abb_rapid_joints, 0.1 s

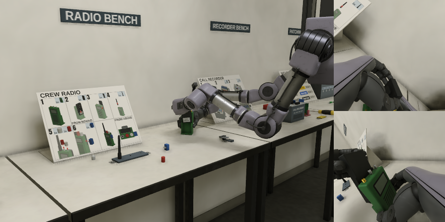R joints 43 -13 44 55 -60 -7, 644 77 843, -27 82 -50, 95 32 1, 54, tips 17 12 125, 24 81 125, 5 81 125, -12 43 55, -28 40 51. L joints 20 -1 98 39 -59 49, 642 115 955, 25 -92 -31, -94 -30 14, 40, tips 15 -18 124, 23 -73 125, 5 -73 125, -12 -43 56, -28 -40 51. Torso joints 422. Base. Camera -166 1464 1229, 55 -81 -19, -83 -56 -1
T_ROB_R: MoveAbsJ [43.4,-12.6,44.5,54.9,-60.5,-7.5], vmax, fine, tool0;
T_ROB_R: g_MoveTo 53.9;
T_ROB_R: Set_thumb [17.0,12.4,124.5];
T_ROB_R: Set_index [23.6,81.5,125.4];
T_ROB_R: Set_middle [5.0,81.1,124.9];
T_ROB_R: Set_ring [-11.8,42.7,55.5];
T_ROB_R: Set_little [-27.7,40.1,50.8];
T_ROB_L: MoveAbsJ [20.1,-0.7,98.4,39.5,-59.2,48.6], vmax, fine, tool0;
T_ROB_L: g_MoveTo 39.9;
T_ROB_L: Set_thumb [15.0,-18.3,124.3];
T_ROB_L: Set_index [22.8,-73.2,125.2];
T_ROB_L: Set_middle [5.0,-73.2,125.1];
T_ROB_L: Set_ring [-11.8,-43.3,55.6];
T_ROB_L: Set_little [-27.7,-40.0,50.6];
Set_torso [421.5];
Set_base [0.0,0.0,0.0];

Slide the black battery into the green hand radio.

T_ROB_R: MoveAbsJ [43.2,-12.6,44.3,54.5,-60.5,-7.3], vmax, fine, tool0;
T_ROB_R: g_MoveTo 38.9;
T_ROB_R: Set_thumb [16.9,46.5,116.5];
T_ROB_R: Set_index [22.6,64.6,123.4];
T_ROB_R: Set_middle [5.0,64.2,120.9];
T_ROB_R: Set_ring [-11.7,42.8,55.4];
T_ROB_R: Set_little [-27.5,40.2,50.8];
T_ROB_L: MoveAbsJ [20.5,-0.8,97.2,40.0,-59.0,48.3], vmax, fine, tool0;
T_ROB_L: g_MoveTo 25.0;
T_ROB_L: Set_thumb [18.9,-50.5,115.2];
T_ROB_L: Set_index [21.9,-56.4,121.2];
T_ROB_L: Set_middle [5.0,-57.6,119.4];
T_ROB_L: Set_ring [-11.6,-43.4,55.6];
T_ROB_L: Set_little [-27.4,-39.8,51.1];
Set_base [-0.1,0.2,0.0];
